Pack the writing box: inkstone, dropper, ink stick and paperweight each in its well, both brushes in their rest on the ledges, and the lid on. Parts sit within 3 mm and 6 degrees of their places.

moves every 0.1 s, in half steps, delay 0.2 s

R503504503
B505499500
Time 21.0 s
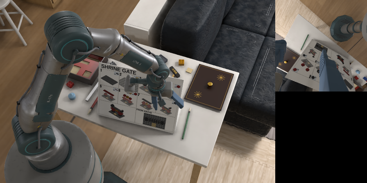C556 R504772414499600500400499506090e452637390

B518497500
B534495500
B546494500
R503504507 B552493500
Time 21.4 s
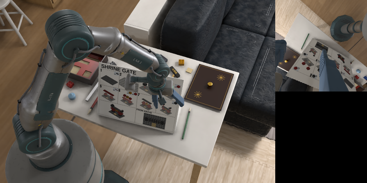C556 R505772420500600500400500506090e453637397

B550493500
B541494500
B526496500
hold
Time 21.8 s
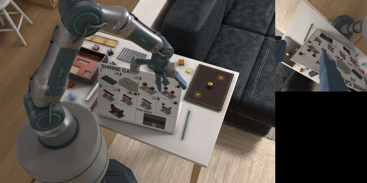C556 R510773442499600500400499506090e457637416

hold
hold
hold
hold
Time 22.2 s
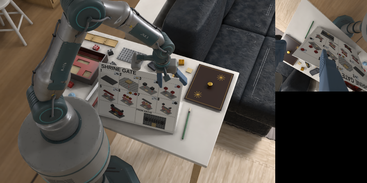C556 R510772442500600500400500506090e458637418

hold
hold
R502500514500490500500
R504496533500476500477
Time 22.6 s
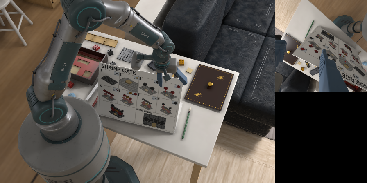C556 R510773443499600500400500506090e458637419

R504492559499456503500
R504488579499440503500
R504486592499430503500
R504484597499426503500
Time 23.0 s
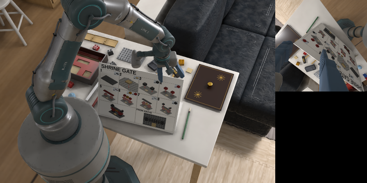C556 R510770454499600499403498477067e458639424

R504490599497424503500
R507496600497424503500
R505502601497424503500
R505502601499424503500
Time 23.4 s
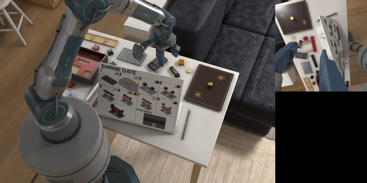C556 R511768474497600496429495430067e458643434

R505502601498424501500
R504504599498424501500
R504514599498424501500
R505524596497424499500
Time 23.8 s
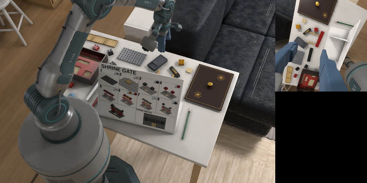C556 R511768494498600493478493403067e460651446

R506536592497424499500
R504546588499426498500
R506552583499428498500
R505550576499432498500
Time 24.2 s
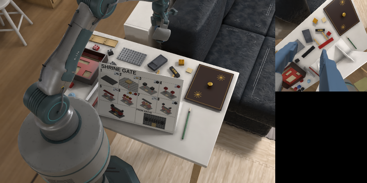C556 R512774513503600491532491406067e461663458

R504538559499448498500
R504526540501466497500
R504514520501484497500
hold
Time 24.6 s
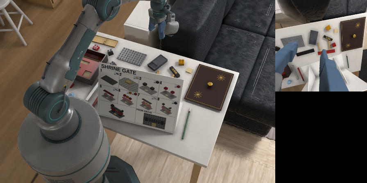C556 R512782525507599492566489425067e461673466

R504504505
hold
hold
R503508503
R503518503e489492490
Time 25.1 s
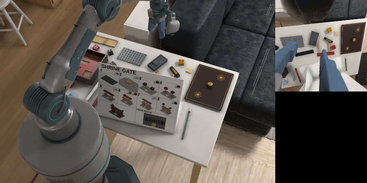C556 R512782526507599492567489427067e461673466

R503532503e489506490
R503544503e489518490
R504550505e490522491
R502560504e490528493
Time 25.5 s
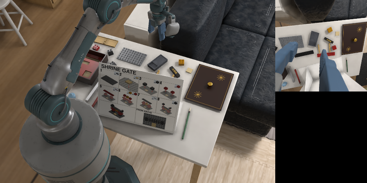C556 R512788526507599492567489427067e461679466

R502558504e490526493
R503552503e490522491
R504546505e490520491
R503546503e490520491
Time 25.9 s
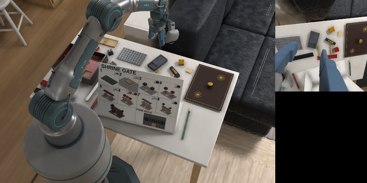C556 R512799526508599492567489427067e461689466

R503548503e490522491
R503548503e490522491
R503548503e490522491
R502548504e490522491
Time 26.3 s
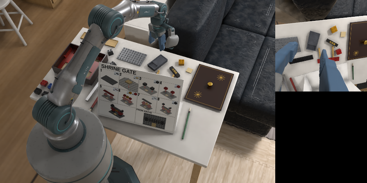C556 R512808526507599492567489427067e461698466

R502548504e490522491
R503546503e490520491
R503546503e491520491
R503546503e491520491
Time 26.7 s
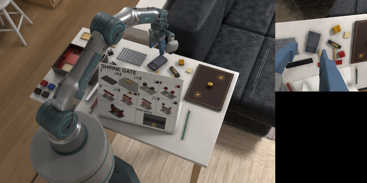C556 R512817526508599492567489427067e461707466

R502544504e490520491
R503544503e490520491
R503542503e490520491
R503534503e489516490
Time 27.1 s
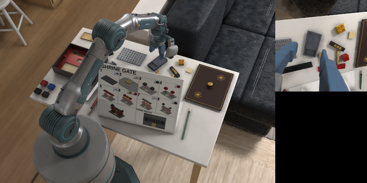C556 R512826526508599492567489427067e461716466

R502522504e489504490
hold
hold
hold
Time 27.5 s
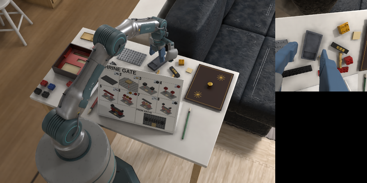C556 R512830526507599492567489427067e461721466

hold
R503506503
R503508503
R503514503
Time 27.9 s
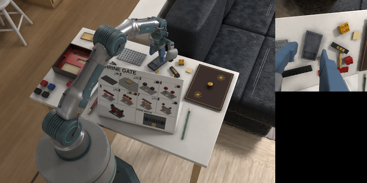C556 R512830526507599492567489427067e461721466

R501524502501498502500
R501538502
R501550502
R503548503
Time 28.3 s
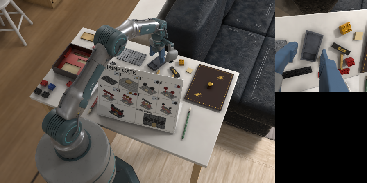C556 R512834526507600493568490427067e461723467

R503538503
R503526503
R502516504
R500508504
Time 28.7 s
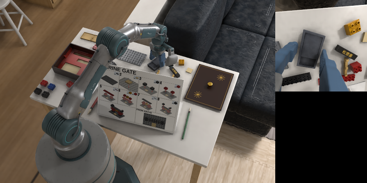C556 R512842526507599493568490427067e463727468

R500504504500500500460
R502504504500500500460
R502504505500500500460
R502504504500500500490
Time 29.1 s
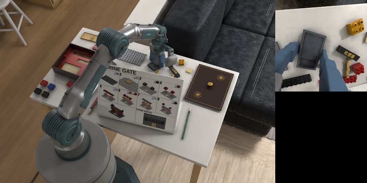C556 R512842526507600493568490427058e463727469

R502504504500500500490
R502504504500500500490
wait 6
R503498503
R503490503
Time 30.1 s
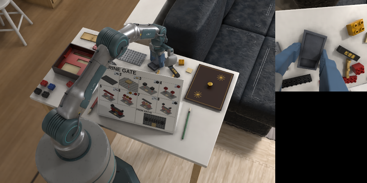C556 R511842526507599493568490427058e462727469

R502468504
R496448502500502500500
R478438501500506500500
R458442499499512503500
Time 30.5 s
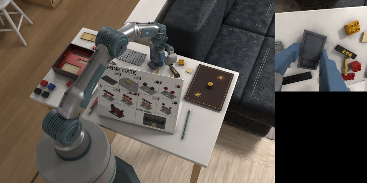C556 R511836526507599493567490427058e461723467

R430454500499518503500
R410466498501524502500
R395472496500526500500
R393474495498526501500
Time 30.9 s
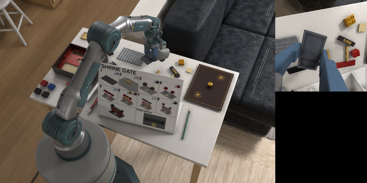C556 R497826526506599492558490419058e453712465

R391478496499526503500
R392482498500528504500
R391488496501528502500
R389496497499528503500
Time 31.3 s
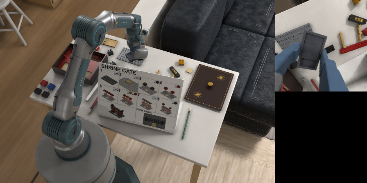C556 R474821525505599491541490409058e440702463

R387500497499526503500
R389502497501526502500
R389502497501528502500
R389502497500528504500
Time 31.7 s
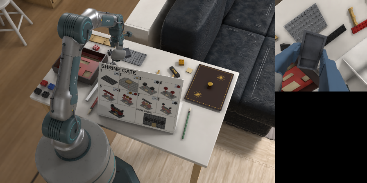C556 R451820524504599490522490403058e429697461

R390500498500526504500
R389502497501526502500
R389502497501528502500
R388504495501528502500
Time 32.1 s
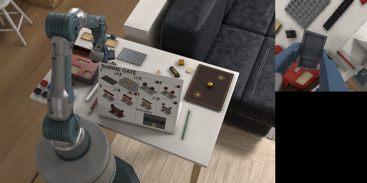C556 R427820522501599490502490401058e418694461

R389508497499526503500
R389512497499526503500
R390514498502528504500
R390516498502528504500
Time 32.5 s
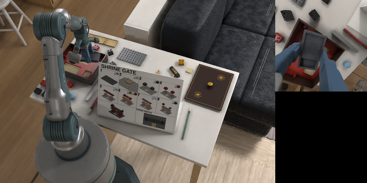C556 R403821521500599489482489402058e407693461

R394514497501526502500
R403514497501522502500
R425510498501518502500
R452508500501512502500
